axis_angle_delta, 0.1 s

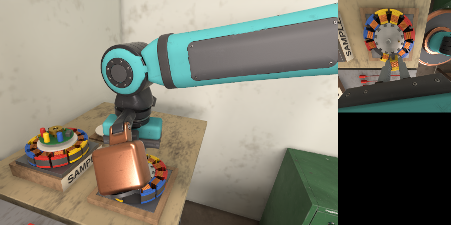R 458 110 108, 0 0 -100, -86 -51 0, 20. Base. Camera 215 364 408, 49 -77 -42, -83 -56 6

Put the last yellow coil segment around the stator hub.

position: 0.0 0.4 -1.3; rotation: 0.21 0.09 0.97 0.7; gripper: 0.0
base: 0.0 0.0 0.0
